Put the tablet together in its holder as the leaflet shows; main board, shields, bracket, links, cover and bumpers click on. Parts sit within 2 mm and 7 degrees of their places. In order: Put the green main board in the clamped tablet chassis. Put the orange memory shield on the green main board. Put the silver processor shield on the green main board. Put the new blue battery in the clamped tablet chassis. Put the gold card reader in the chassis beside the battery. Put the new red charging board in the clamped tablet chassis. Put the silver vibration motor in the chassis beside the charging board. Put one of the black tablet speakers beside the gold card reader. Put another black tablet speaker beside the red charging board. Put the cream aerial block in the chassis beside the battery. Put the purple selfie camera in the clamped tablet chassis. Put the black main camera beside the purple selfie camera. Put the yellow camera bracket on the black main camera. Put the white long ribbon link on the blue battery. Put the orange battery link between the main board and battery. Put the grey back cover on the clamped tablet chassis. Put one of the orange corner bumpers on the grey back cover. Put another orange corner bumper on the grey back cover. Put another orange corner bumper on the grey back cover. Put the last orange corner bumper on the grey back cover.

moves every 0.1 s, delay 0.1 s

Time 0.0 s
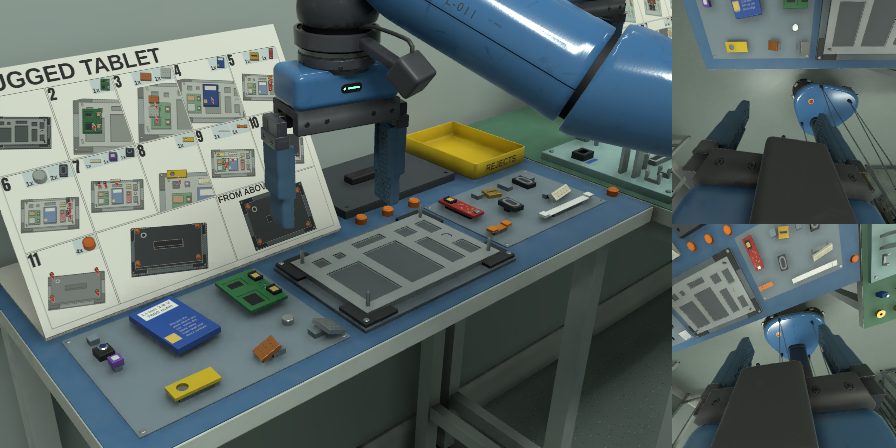C526 R571564477500600500588500547094e637526436 L499571400500600500588500547094e568536367

hold
B502502502
B507507505
R499500500 B513514510
B519522516
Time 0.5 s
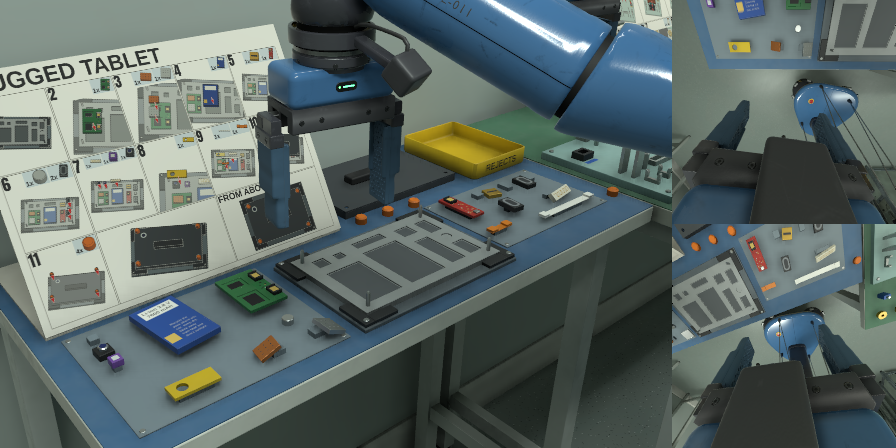C526 R567563477499600500587501549094e632526437 L496570399499600500587501549094e564536367

B524528520
B529532523
B531534526
B532536527
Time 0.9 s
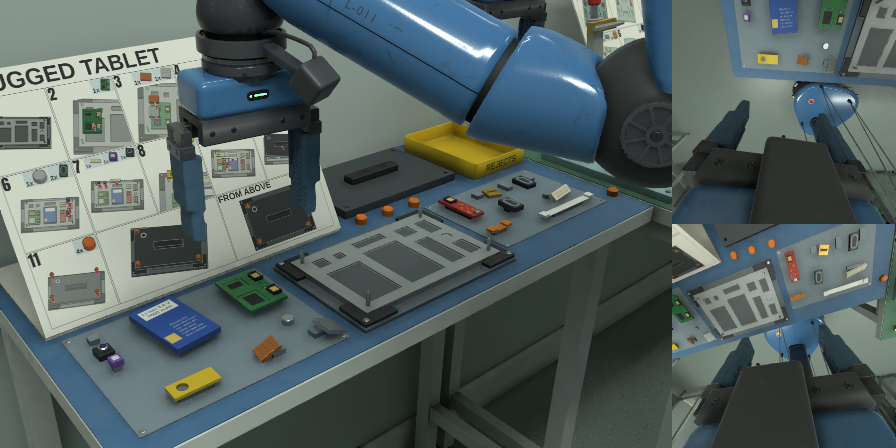C526 R540564476500600500584500555094e609526440 L475571393500600500584500555094e546536366

B532536526
B530534525
B527531523
B524526520
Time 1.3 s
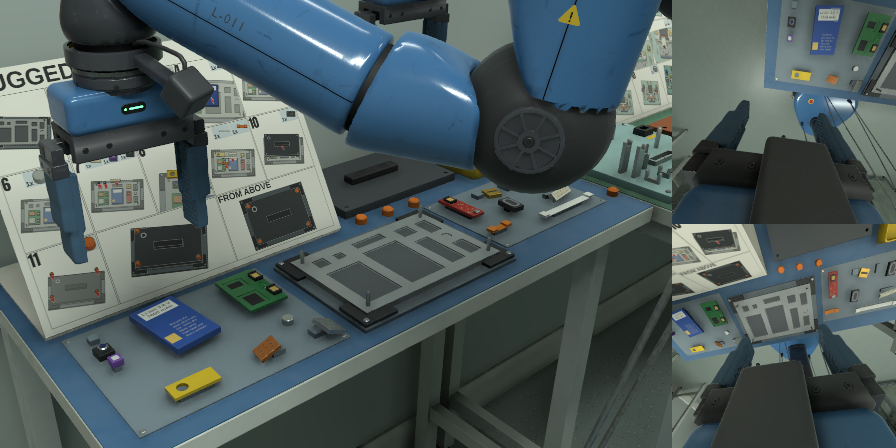C526 R512564472500600500579500561094e584526442 L453571385500600500579500561094e527536363

B519520515
B512514510
B506507505
hold
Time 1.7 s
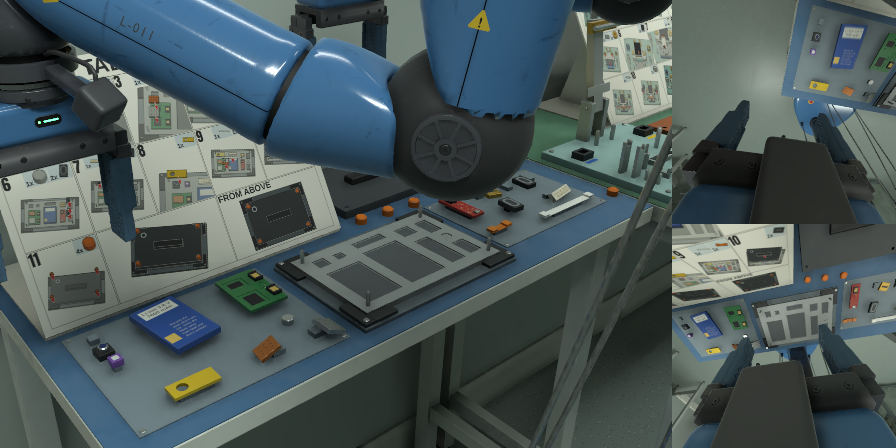C526 R499564470500600500577500564094e573526443 L444571381501600500577500564094e518536362

hold
hold
hold
hold
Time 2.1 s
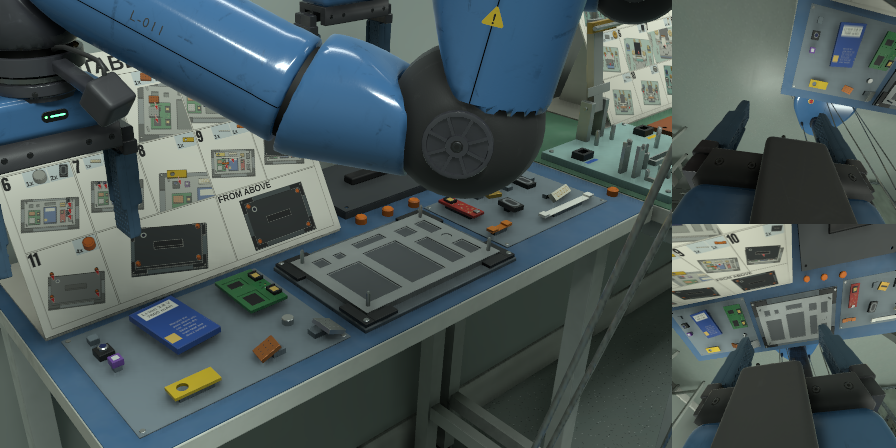C526 R501564470500600500577500564094e573526443 L445570381500600500577500564094e519536362

hold
hold
hold
hold
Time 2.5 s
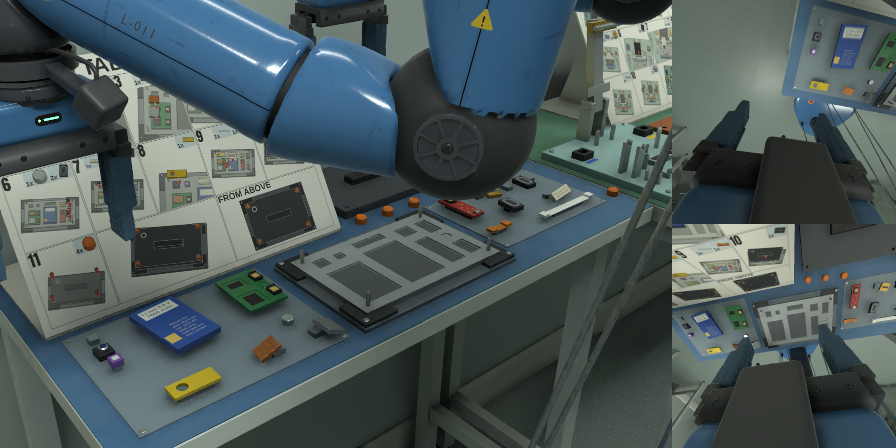C526 R500564470500600500577500564094e573526443 L445571381500600500577500564094e519536362

R504501502500498500460 L503501504500500500470
R507504505500495500460 L505504511
R517509513500490500460 L511509524
R528514522500483500460 L518513538
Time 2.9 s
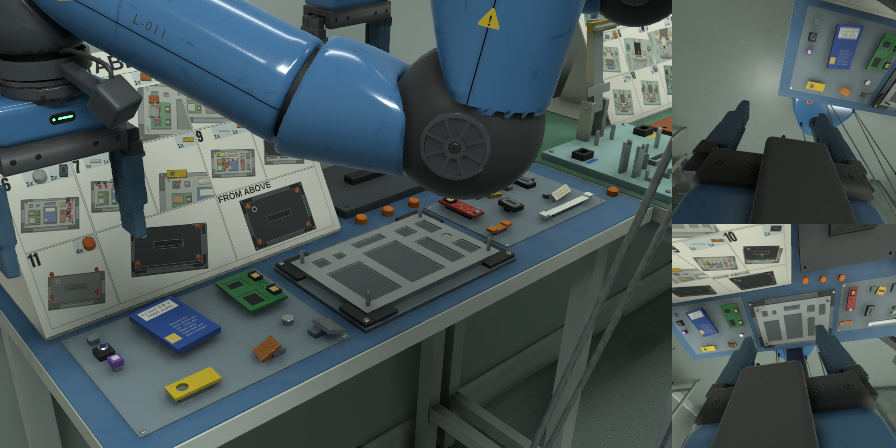C526 R504566473500600500571500570071e576527443 L447573386500600500577500564090e520537362

R539519529500477500463 L523516548
R545522534500473500500 L526518553
R548524536500471500500 L527519555
R548524535500471500500 L526520555
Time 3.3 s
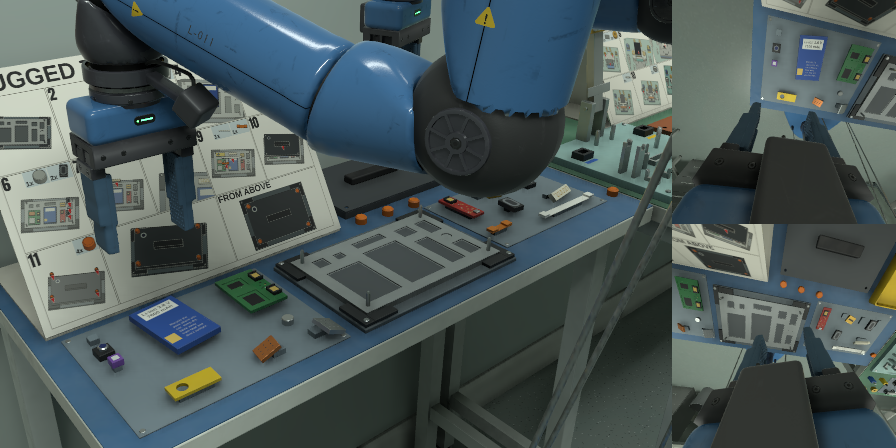C526 R524576487499600499539501592051e589532444 L459581409500600499577501564064e523537364

R547524535501471500500 L526520556
R546524535501471499500 L525519555
R547524535501471499500 L523518550
R546523535501471500500 L520515543
